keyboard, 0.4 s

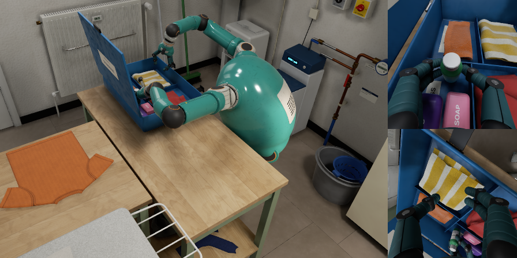R -147 993 1739, -29 95 11, 89 31 -35, 47, tips 0 -33 146, 12 31 147, -12 31 147. L -254 1050 1513, -49 59 63, 79 0 61, 31, tips 0 23 145, 12 -24 146, -12 -26 146. Base. Camera 1925, 3 64 77, 100 -4 0

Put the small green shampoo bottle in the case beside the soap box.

L> f9 l1 x15
